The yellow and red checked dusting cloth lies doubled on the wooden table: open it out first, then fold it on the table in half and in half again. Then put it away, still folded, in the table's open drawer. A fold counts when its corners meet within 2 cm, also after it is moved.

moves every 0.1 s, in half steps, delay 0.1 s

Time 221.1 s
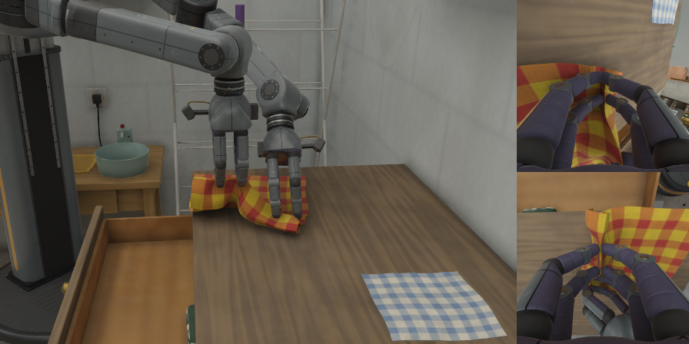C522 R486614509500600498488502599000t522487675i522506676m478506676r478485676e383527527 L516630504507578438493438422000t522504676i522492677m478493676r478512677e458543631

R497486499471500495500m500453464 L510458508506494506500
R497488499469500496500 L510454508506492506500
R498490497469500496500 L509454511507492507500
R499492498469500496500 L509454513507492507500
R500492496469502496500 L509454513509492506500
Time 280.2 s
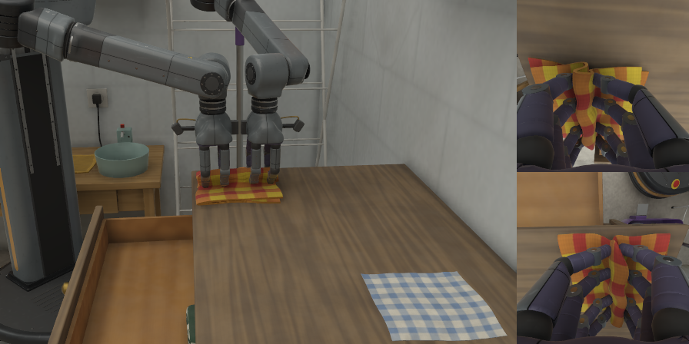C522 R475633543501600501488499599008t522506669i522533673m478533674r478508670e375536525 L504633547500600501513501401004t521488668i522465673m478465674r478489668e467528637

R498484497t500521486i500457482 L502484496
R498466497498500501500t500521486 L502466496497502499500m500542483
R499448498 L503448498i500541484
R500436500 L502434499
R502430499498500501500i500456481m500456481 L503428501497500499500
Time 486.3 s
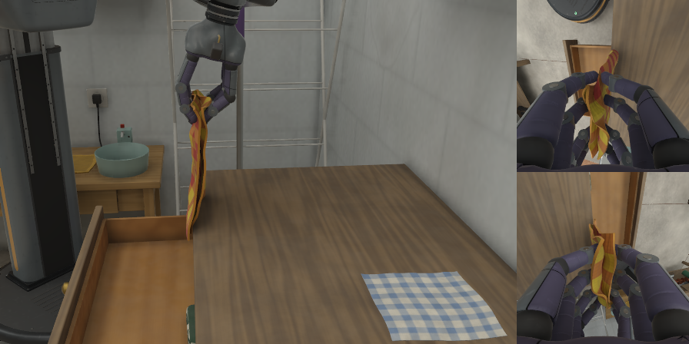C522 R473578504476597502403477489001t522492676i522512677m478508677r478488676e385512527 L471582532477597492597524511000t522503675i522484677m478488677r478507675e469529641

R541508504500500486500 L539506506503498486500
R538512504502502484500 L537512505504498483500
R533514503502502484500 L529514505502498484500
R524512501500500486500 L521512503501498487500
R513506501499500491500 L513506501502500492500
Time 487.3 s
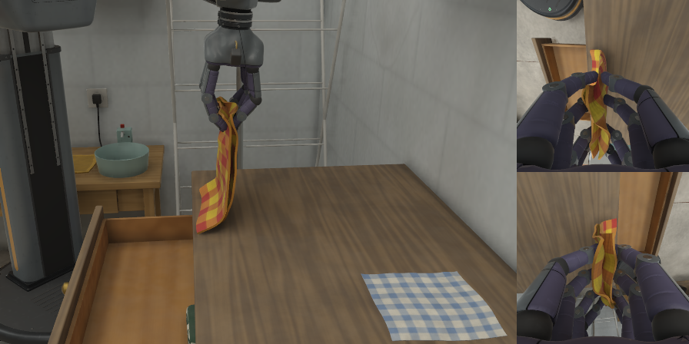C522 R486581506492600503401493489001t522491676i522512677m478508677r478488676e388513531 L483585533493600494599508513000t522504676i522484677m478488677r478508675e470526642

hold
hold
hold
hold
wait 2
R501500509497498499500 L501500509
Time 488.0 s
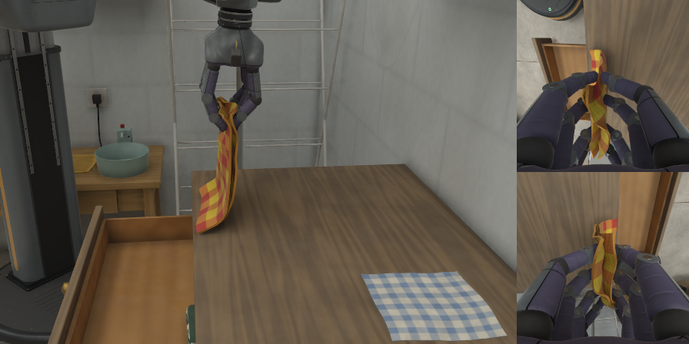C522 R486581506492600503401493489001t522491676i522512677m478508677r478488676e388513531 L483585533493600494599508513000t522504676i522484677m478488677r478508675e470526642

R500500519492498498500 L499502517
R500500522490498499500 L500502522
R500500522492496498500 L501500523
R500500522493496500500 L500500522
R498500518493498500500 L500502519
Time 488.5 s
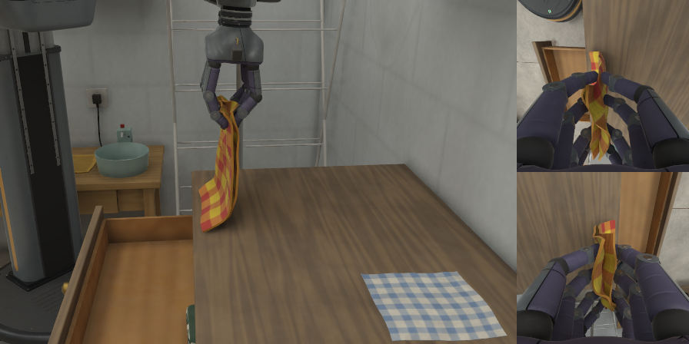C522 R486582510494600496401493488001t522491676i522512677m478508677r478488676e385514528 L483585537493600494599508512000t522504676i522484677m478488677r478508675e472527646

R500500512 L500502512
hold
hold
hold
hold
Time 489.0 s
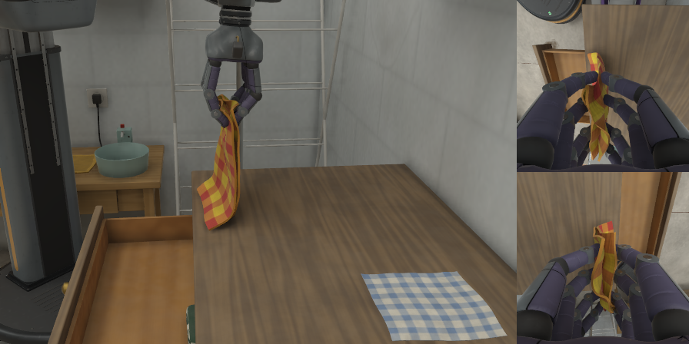C522 R486582512494600493401493487001t522491676i522512677m478508677r478488676e384514527 L483586540493600494599508513000t522504676i522484677m478488677r478508675e473528649

hold
hold
R509506496502498499500 L508508497501496497500
R522516493504494495500 L516516495501494494500
R529524493505494492500 L520524494502492492500
R532526494506494491500 L523526495502492492500
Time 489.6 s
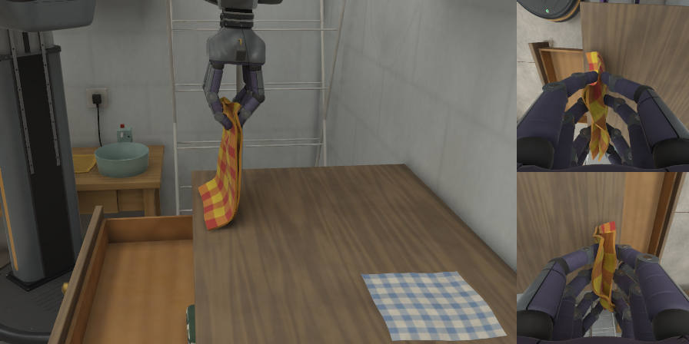C522 R488584512495600495401495485001t522491676i522512677m478508677r478488676e386515529 L485587539495600494599506515000t522504676i522484677m478488677r478508675e472528648

R533528495506494491500 L522528498503492491500
R531530499505494490500 L523530502502492489500
R531530504506494487500 L522530505503492486500
R529530505505496485500 L523530506503492486500
R529530505505498485500 L525530505505496485500
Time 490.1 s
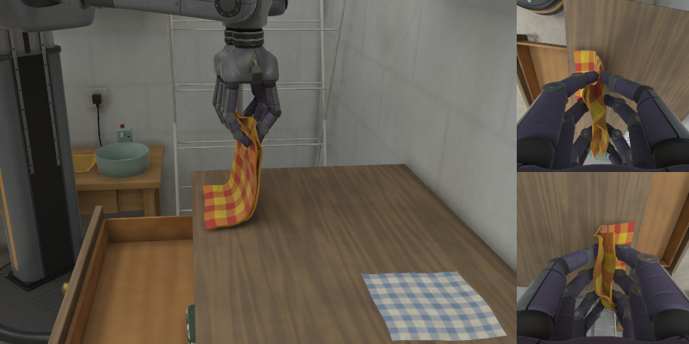C522 R497592512504600501402504479001t522491676i522512677m478508677r478488676e392517536 L492595539505600497597496523000t522504676i522484677m478488676r478508675e471528646

R529530505505500485500 L526532507505498485500
R529530505504500483500 L526530507504498483500
R530528507502500484500 L526530507504498483500
R525524505502500484500 L523526506503500486500
R519520504501500487500 L519520504503500491500
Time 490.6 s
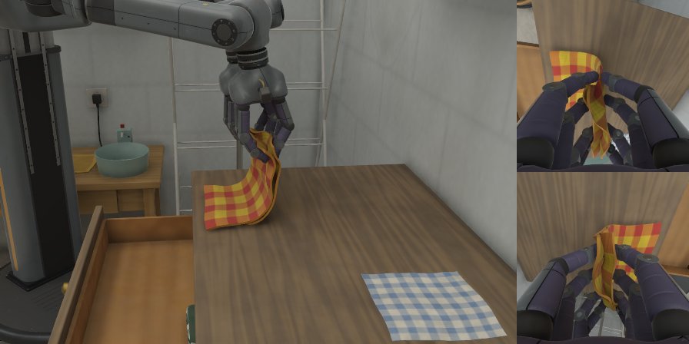C522 R506600513518598505404518479001t522491676i522511677m478508677r478488676e393522539 L500603540519598500595481525000t522504676i522484677m478488676r478508675e471529645

R510510501500500493500 L511510502
L501504502501500497500
R500500500 L499500503
hold
hold
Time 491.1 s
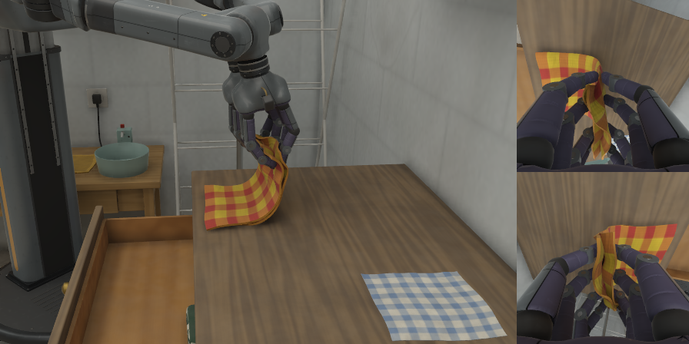C522 R509603514523597505405524479001t522491676i522511677m478508677r478488676e392524539 L503606541524597502594476524000t522504676i522484677m478488676r478508675e470529644

hold
R488490496499500506500 L489492498499502506500
R475480495498502511500 L479482497498504511500
R467470493498504516500 L471474495495504515500
R460466490496504519500 L465470494496504519500
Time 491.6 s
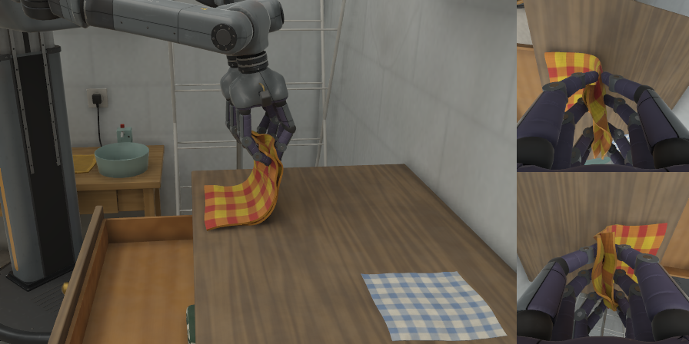C522 R505601513518598504404518480001t522491676i522511677m478508677r478488676e392523538 L499604541519598500596482523000t522504676i522484677m478488676r478508675e471529645

R457464489494504520500 L465468494495506522500
R457466492495504522500 L468468495495506522500
R460462493496504524500 L468466495495506522500
R460462493495504525500 L465466494495506522500
R458462494495504525500 L465466494496506524500
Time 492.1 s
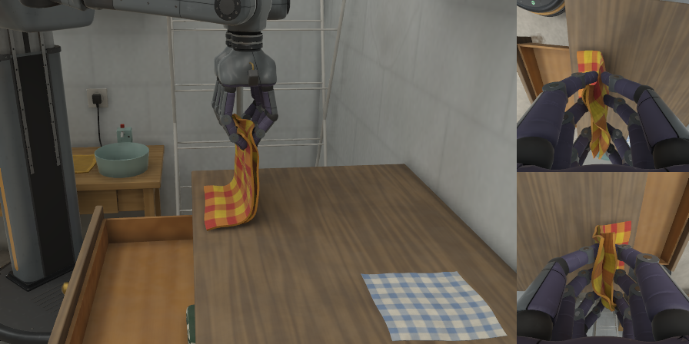C522 R495592511501600500401501483001t522491676i522512677m478508677r478488676e391517536 L490596539500600495598501519000t522504676i522484677m478488676r478507675e471529647

R458460494495504525500 L465464494496506524500
R461460494495504525500 L468464495498506523500
R463462495496504524500 L472466497497506521500
R470466498498504518500 L477472498498506518500
R476474499497504514500 L484478501499506513500
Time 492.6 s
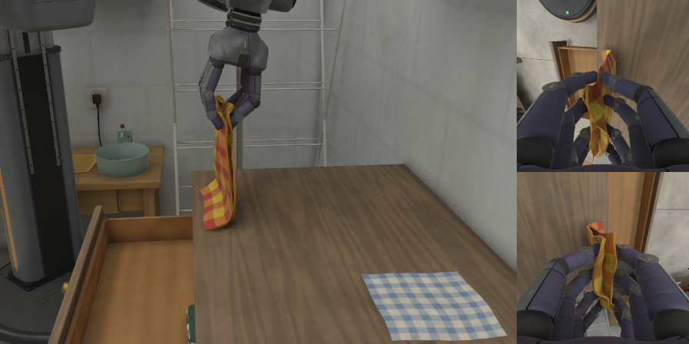C522 R483581509478597496403478488001t522492676i522512677m478508677r478489676e395511540 L480585537478597491597523512000t522503676i522484677m478488677r478507675e471529646

R484486498498502508500 L490488499500504507500
hold
R498498501499500503500
hold
hold
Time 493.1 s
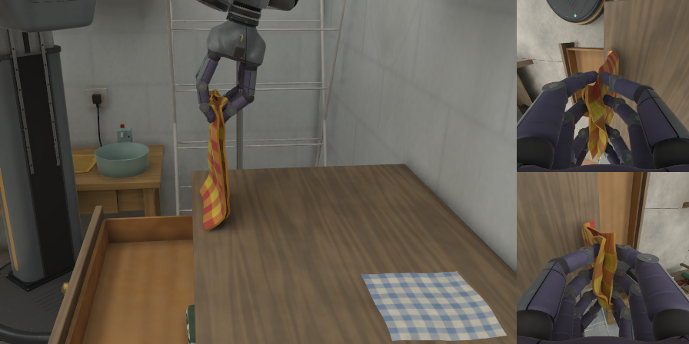C522 R480579509473596495404473489001t522492676i522512677m478508677r478489676e396509541 L478583536473596492596528510000t522503676i522484677m478488677r478507675e470529645

hold
hold
hold
hold
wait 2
R502484499501500494500 L501482502501500494500
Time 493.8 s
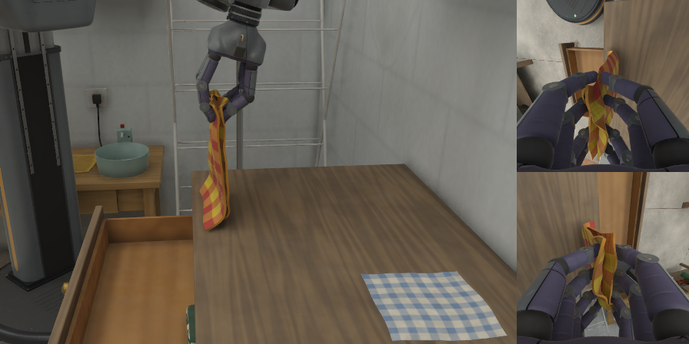C522 R480579509473596495404472489001t522492676i522512677m478508677r478489676e396509541 L478583537473596492596528510000t522503676i522484677m478488677r478507675e470529645

R504468500502500489500 L506466501501500490500
R509456499502500482500 L513456501501500483500
R518454502504500476500 L519456504504498476500
R531464504504500473500 L535464506506498472500
R544478505503500472500 L547478506505500471500
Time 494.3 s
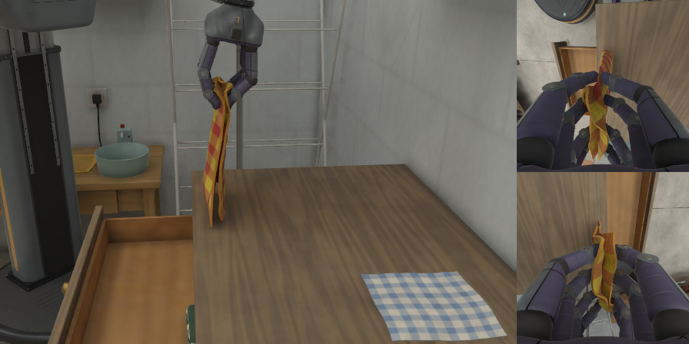C522 R483571509486599497402485489001t522491676i522512677m478508677r478488676e388508531 L481575537486599493598515511000t522504676i522484677m478488677r478507675e472524645

R552490507504500469500 L552488507505500471500
R552498507504500469500 L550496508503498472500
R537516502503500475500 L537514505503498475500
R518530502502500482500 L516530502502500482500
R486532497 L484532498e497520502
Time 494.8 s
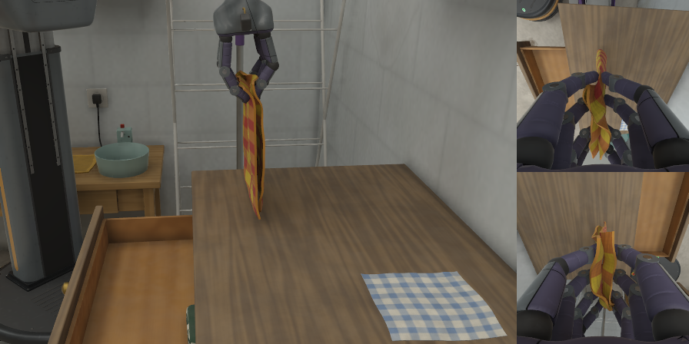C522 R496569511512599500401512489001t522491676i522511677m478508677r478488676e384510526 L495573539512599496599488512000t522504676i522484677m478488676r478507675e474518646

R460522493500500500500e454530465 L459522496501500502500
R445518493e452526462 L449516495499500503500
R444518494501500502500 L446518494
R446522494 L447522496500502500500
R449526495 L449524495
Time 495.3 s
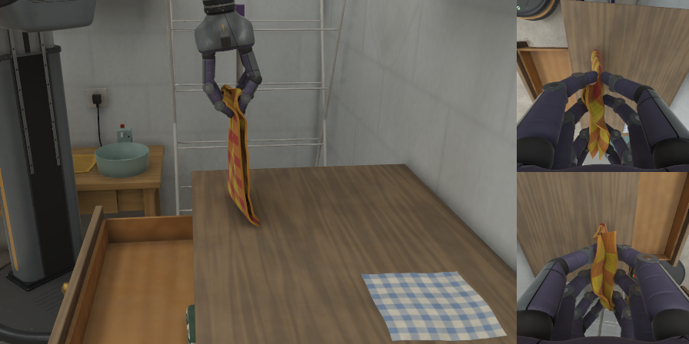C522 R487576510514599500402514489001t522491676i522511677m478508677r478488676e372517516 L485579537514599496598486512000t522504676i522484677m478488676r478507675e473522646

R451532494502500499500 L455530496502502499500
R453534494501500497500 L457534497502500496500
R456538495502500496500 L459536496501500494500
R456538495501500494500 L459538496
R456538495501500494500 L459538496500502496500
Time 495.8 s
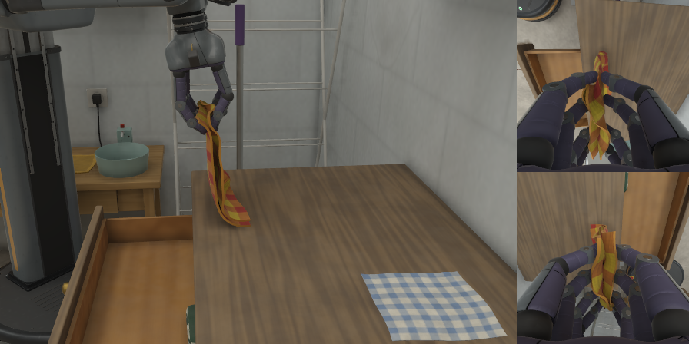C522 R474585508516599500402516489001t522491676i522511677m478508677r478488676e357523509 L473588536517599497598483511000t522504676i522484677m478488676r478507675e471526644

R459538496502500496500 L462536496501500494500
R469532496501500497500 L467530497502500496500
R476524496501500497500 L476524499501500497500
R486512500 L486514500
hold
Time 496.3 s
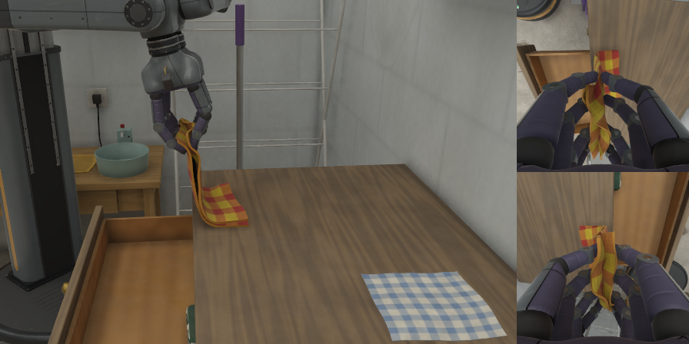C522 R464594507520598501403520489001t522491676i522511677m478508677r478488676e345527506 L464597535520598497597480510000t522504676i522484677m478488676r478507675e469530641

hold
hold
hold
hold
hold
hold
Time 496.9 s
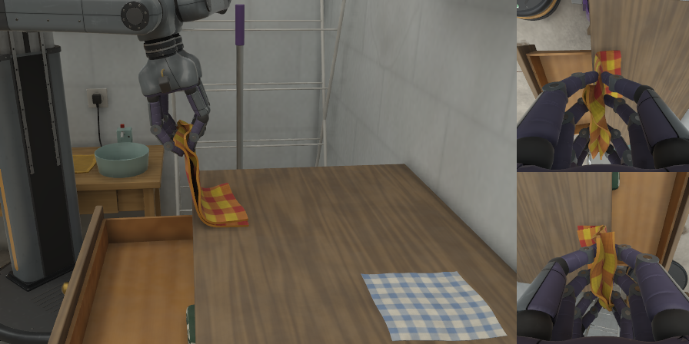C522 R464594507520598501403520489001t522491676i522511677m478508677r478488676e344527506 L463598535520598497597480510000t522504676i522484677m478488676r478507675e469530641

hold
R511488502 L511488502
R522476505 L522478505
R533466507499500503500 L532468508499498503500
R539464508499500506500 L538464511500498504500
R545460511 L543460511500500504500
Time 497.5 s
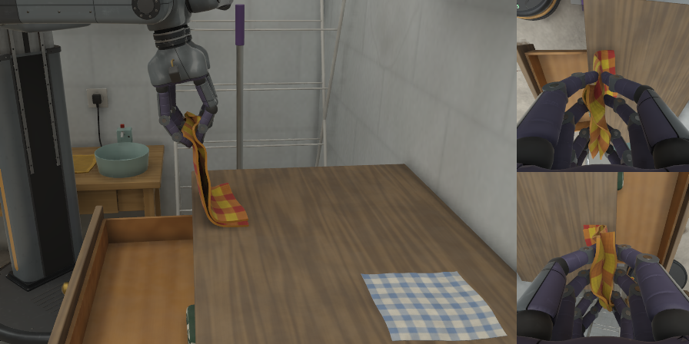C522 R469589508519598501402519489001t522491676i522511677m478508677r478488676e349526507 L468592536519598497598481511000t522504676i522484677m478488676r478507675e470528643

R544460510499502503500 L544460510499502503500
R543458508498504504500 L544462510499502503500
R541460509498504504500 L545462511499504503500
R543462511498506501500 L547464510499506503500
R544464510498508501500 L548466512499506503500
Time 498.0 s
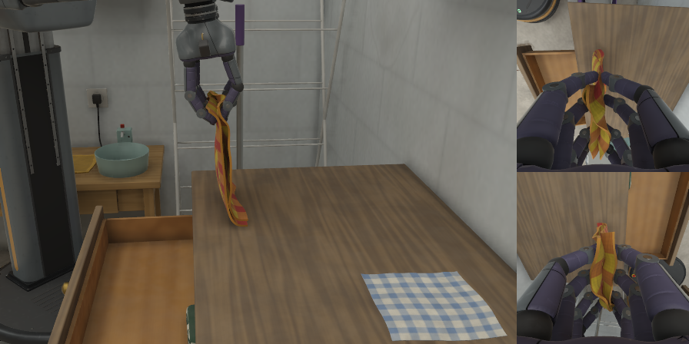C522 R481578511515599500402515492001t522491676i522511677m478508677r478488676e364520512 L481581539516599496598485508000t522504676i522484677m478488676r478507675e473524647

R544468510 L550468511501506502500
R549470509500504500500 L551470510
R550474508500502496500 L551474510501502494500
R551478510500500488500 L553478509500500488500
R553482509500500481500 L553482509501498483500
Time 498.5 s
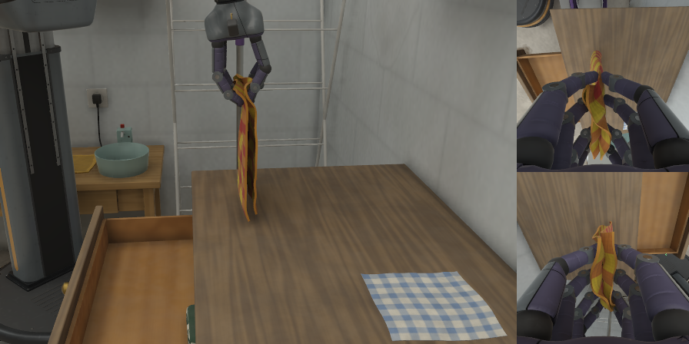C522 R495570514516599499401516495001t522491676i522511677m478508677r478488676e378514521 L495574541516599496599484505000t522504676i522484677m478488676r478507675e475519649

R552486507499500477500 L551488510500498478500
R547504506499500477500 L545506507500500478500
R537524505501500483500 L537524505501500483500
R504530500500500500500 L506528501502500499500
R471526495499500517500 L472526497499500517500
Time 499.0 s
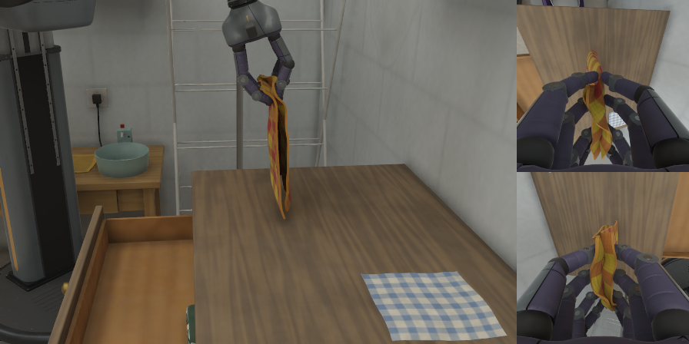C522 R507571515531595500405531495001t522491677i522511677m478508677r478488676e381516524 L507575543531595496595469506000t522504676i522484677m478488676r478507675e476517651

R450518492499502520500 L451522494498502523500
R444518494499502517500 L445520495500502519500
R442522492500500514500 L444520494501502513500
R445526493499500510500 L448526493501502509500
R450532492 L453532494500502504500
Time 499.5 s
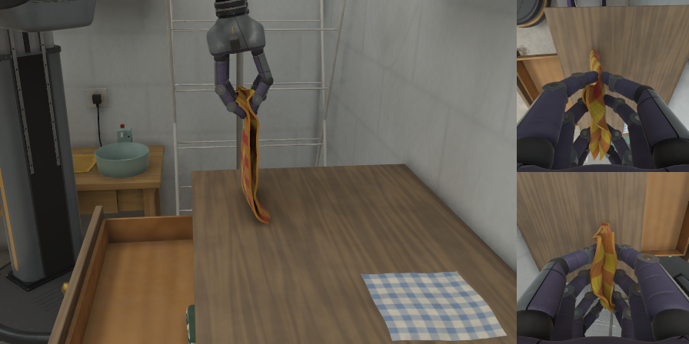C522 R493578514516599499401516496001t522491676i522511677m478508677r478488676e378517521 L493581541515599496599485504000t522504676i522484677m478488676r478507675e475521650

R452536495 L456536498
R453540497501500502500 L456538498
R455542496 L459540496
R458544494 L459544496
R462542493 L463542495
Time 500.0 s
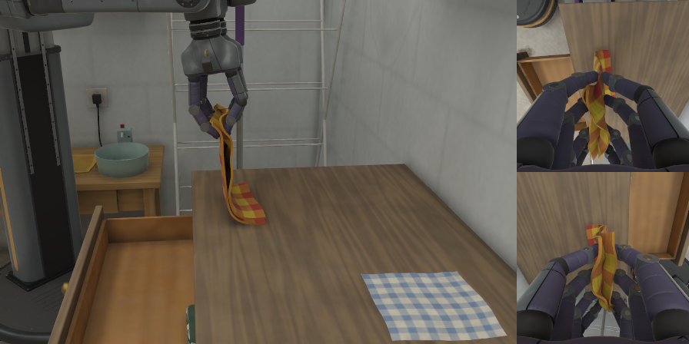C522 R480588512515599498401515496001t522491676i522511677m478508677r478488676e366523514 L481592540514599496599486504000t522504676i522484677m478488676r478507675e473527649

R469534496 L472534497
R478524500 L478526500
R490512499 L489512502
R497504499 L497502502
L501500502
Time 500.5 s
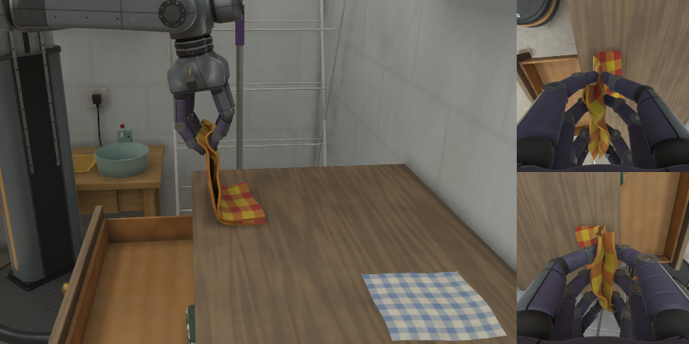C522 R475595511515599499401515496001t522491676i522511677m478508677r478488676e359526511 L475599539514599496599486504000t522504676i522484677m478488676r478507675e472530648

hold
hold
hold
hold
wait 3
R494506499 L496506500500502507500
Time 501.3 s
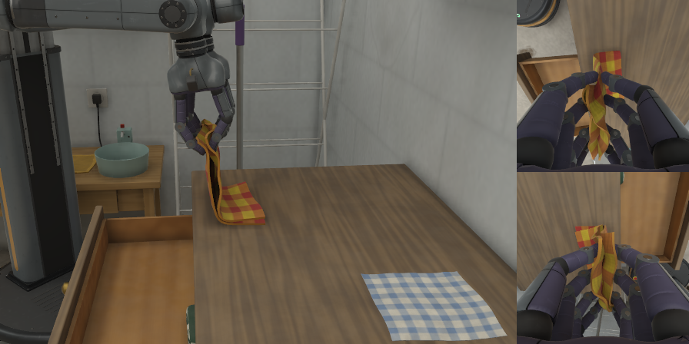C522 R475595511515599499401515496001t522491676i522511677m478508677r478488676e359526511 L476599539514599496599486504000t522504676i522484677m478488676r478507675e472530648

R487514499 L490514499500502514500
R487520499 L490522499499500520500
R487522499 L490524499498500523500
R489522498 L492526498499500524500
R492522498 L494526499500500526500
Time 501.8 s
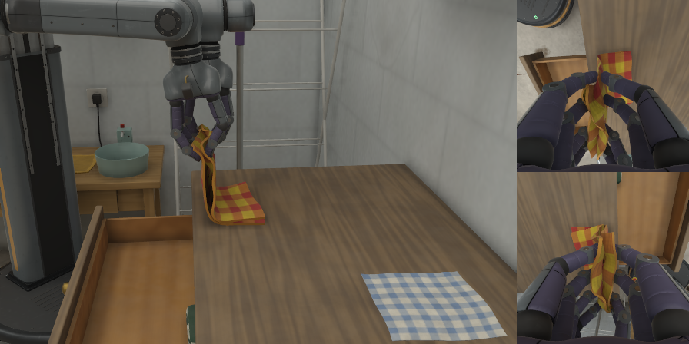C522 R472600511515599499401514496001t522491676i522511677m478508677r478488676e356528510 L473603539500600495600500503000t522504676i522484677m478488676r478507675e470534649

R494522499 L497524499497500525500
R496520500 L498522501498500523500
R498512501 L498512501500500514500
L498504501
hold
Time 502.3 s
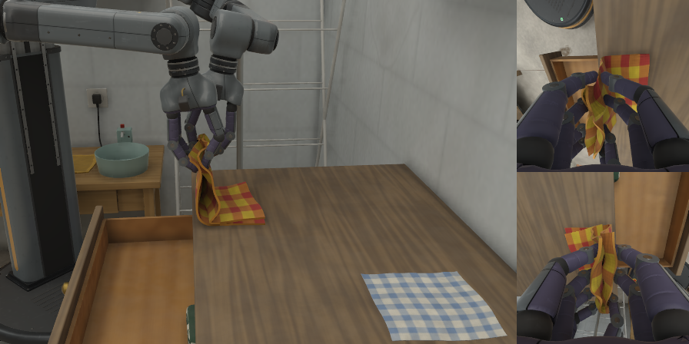C522 R471605511514599499401514496001t522491676i522511677m478508677r478488676e355530510 L472609539480598494598520503000t522503676i522484677m478488676r478507675e468539647

hold
hold
hold
R496500498500498493500 L493498500500498486500
R489500498501494487500 L483496499502494470500
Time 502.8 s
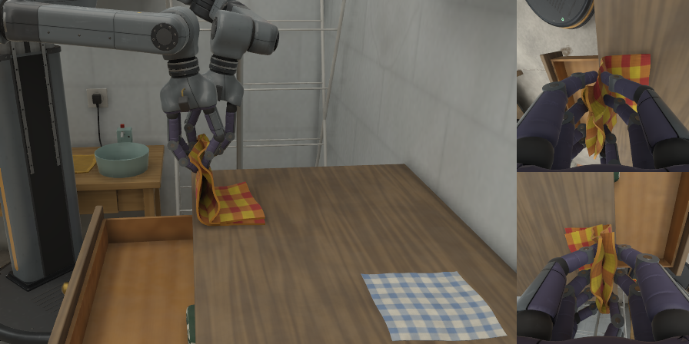C522 R471605511515599499401515495001t522491676i522511677m478508677r478488676e355530510 L472609539481598494598519504000t522503676i522484677m478488676r478507675e468539647

R484498498502492484500 L476494499503492465500
R484498498502492482500 L476496499503492465500
R484500498504494481500 L477498498503492465500
R484502498506494480500 L476502499503492465500
R483502496505492478500 L475500497506492465500
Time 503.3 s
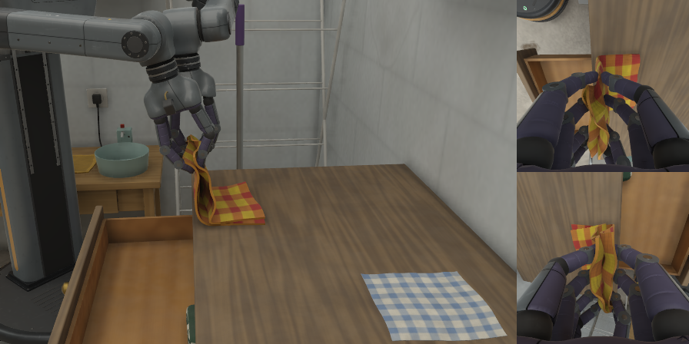C522 R467605511531595502406531490001t522491677i522511677m478508677r478488676e343532507 L466608538515599496598486511000t522504676i522484677m478488676r478507675e469535647

R482502495505490478500 L472500497506492465500
R481504496506492477500 L469502496506492465500
R479508497507492474500 L469506496508490464500
R481508496507490474500 L472508497507490467500
R490508495505490478500 L479508497505488471500
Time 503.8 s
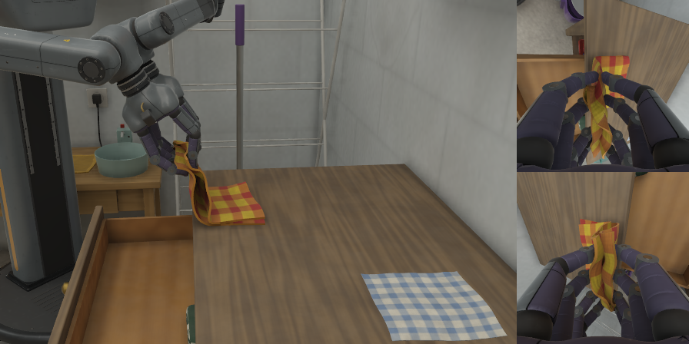C522 R464606510548587509414549485001t522491677i522511677m478508677r478488676e326536505 L461609538543590503589457517000t522504676i522484677m478489676r478507675e465532635

R516502499502492489500 L504502500502488484500
R541498504499494503500 L529500505500490500500
R558500508498496511500 L547502510499492510500
R559506510496496517500 L547508510499494513500
R552512507496498519500 L543514508496496517500
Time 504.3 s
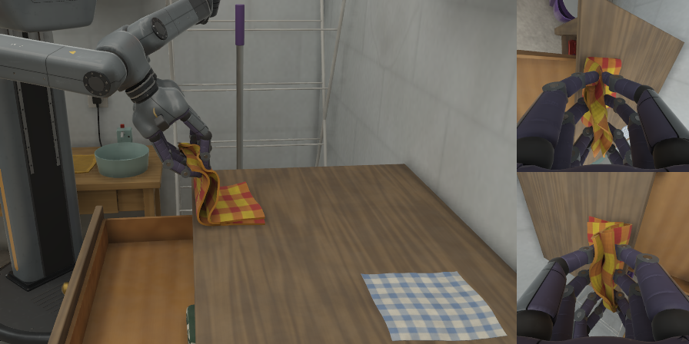C522 R471607511551585515418553479001t522491677i522511677m478508677r478488676e330538507 L465610538551586509582449525000t522504676i522484677m478489676r478507675e462532631

R548516505494498520500 L540520507494496520500
R547522506492500522500 L541522509495498522500
R546524508491502523500 L541526509496498524500
R540522507491502520500 L536526508495498522500
R528518503493500514500 L525522505495500518500
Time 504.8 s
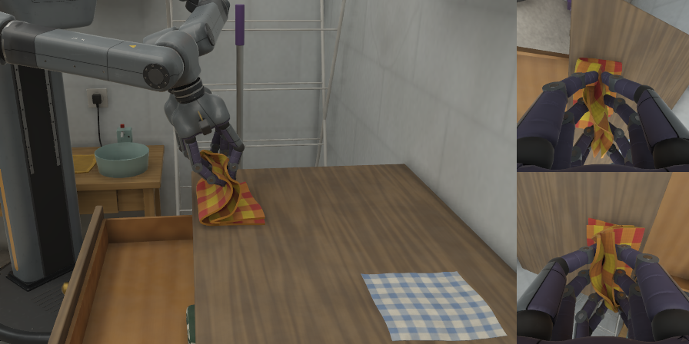C522 R484613513532594510409533476001t522491677i522511677m478508677r478488676e355537513 L476616540533594507589466529000t522504676i522484677m478488676r478507675e466534638

R512512500495500508500 L512512504
R502502499 L501504502498500504500
L496500500
hold
hold
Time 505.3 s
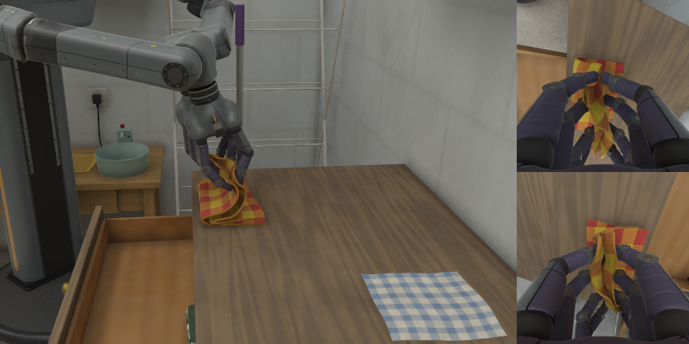C522 R486615513527596508407528476001t522491676i522511677m478508677r478488676e364536517 L478618540528596505591472530000t522504676i522484677m478488676r478507675e466536641

hold
R488490496501502497500 L491490501502502499500
R475478495501502494500 L481480500502504496500
R462468493502504492500 L470472498502506492500
R455466493504504488500 L462470496502508489500
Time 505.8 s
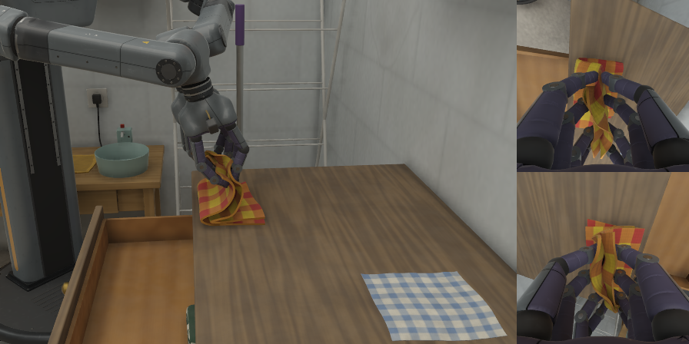C522 R483613513529595508408530477001t522491676i522511677m478508677r478488676e360535515 L476615540530595505591470529000t522504676i522484677m478488676r478507675e467535641

R447476491506502484500 L453478494503508486500
R441488490506500480500 L451490494504504481500
R437498488506500477500 L447498491505502478500
R435502487507500474500 L444502491506502477500
R434504490509498473500 L442502492508502478500
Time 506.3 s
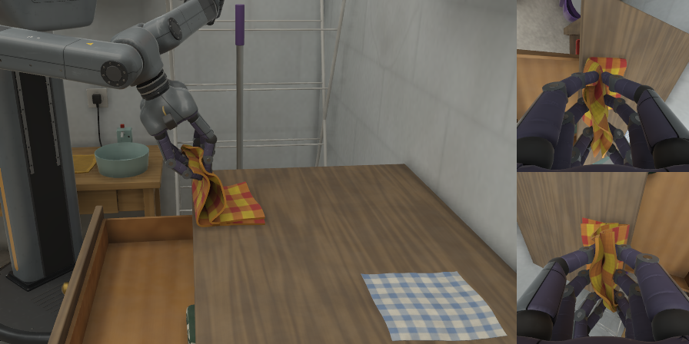C522 R469608510546588512414547480001t522491677i522511677m478508677r478488676e336537507 L463611538546589506586454523000t522504676i522484677m478489676r478507675e464533635

R437506491508498471500 L444504491506502480500e466492451
R441516490507498474500 L449514490507502481500e462488448
R446528490505500478500 L452524493506502484500e461482447
R452536493504500481500 L460534493505502485500e460488452
R460538493505498485500 L467534493504502488500i500550467e460504464
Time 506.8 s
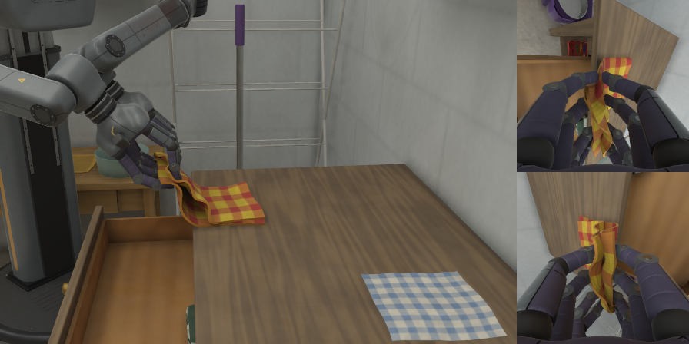C522 R454613508564575516427566482001t522491677i522511677m478508677r478488676e310539507 L450615535561578509576438519000t522504676i522484676m478489676r478507675e454530621

R470534493504498488500 L472530494503502493500e468512476
R479526497502500492500 L482524498502500496500
R490514499 L490514499
R497504499501500497500
hold
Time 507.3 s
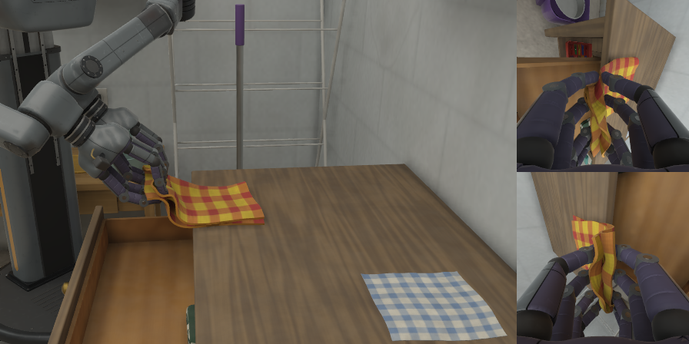C522 R448619507570570518432572483001t522491677i522511677m478508677r478488676e302542510 L444621534566575511573433517000t522504676i522484676m478489676r478507675e446532615

hold
hold
hold
R513488506498500511500 L512492504497500507500
R530478509495500522500 L526484507495498515500
R543474511492500529500 L539482508494498523500
